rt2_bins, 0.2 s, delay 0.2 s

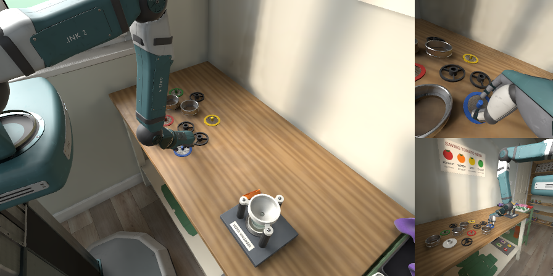R 446 163 19, 3 32 -95, 100 -8 0, 20, tips 15 22 125, 15 68 125, 6 45 70. Camera 259 -436 718, 30 62 -72, 90 -43 0

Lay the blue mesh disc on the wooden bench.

0 128 128 131 128 128 128 183 127 117 128 127 141 129 128 128 129
